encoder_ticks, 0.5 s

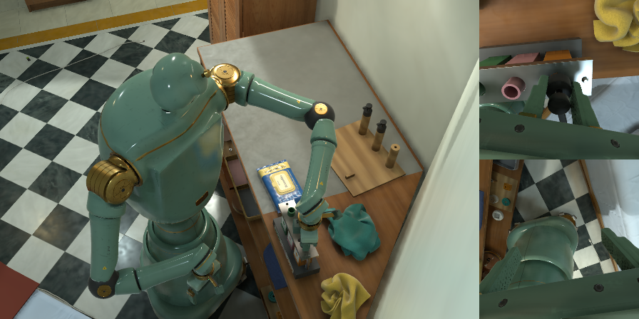R joints 19 36 -53 117 70 -115 96, 301 -170 764, 0 0 -100, 0 -100 0, 110. L joints 94 21 -101 85 117 -94 131, 506 82 948, 0 0 -100, 62 -79 0, 30. Torso joints 354. Base. Camera 873 -654 2423, -39 46 -79, 77 63 -2
2261,2457,1443,3380,2839,739,3140,110,3115,2283,902,3019,3378,981,3540,30,354,0,0,2048

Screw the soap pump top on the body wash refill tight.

2261,2458,1443,3380,2839,739,3139,110,3040,2288,1008,3019,3342,886,2794,0,354,0,0,2048
